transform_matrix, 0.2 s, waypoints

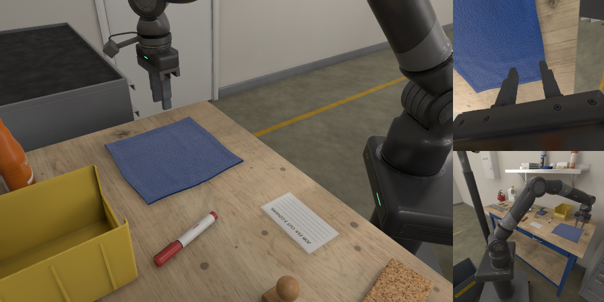R 689 142 999, 0 0 -100, 73 -68 0, 36. Camera 425 784 1353, 13 -80 -59, -98 -18 2
matrix: 0.682 0.732 -0.004 0.689 0.732 -0.682 -0.001 0.142 -0.004 -0.002 -1.000 0.999; gripper: 0.036

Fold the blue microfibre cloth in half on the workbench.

matrix: 0.682 0.732 0.002 0.719 0.732 -0.682 0.000 0.141 0.001 0.002 -1.000 0.974; gripper: 0.031
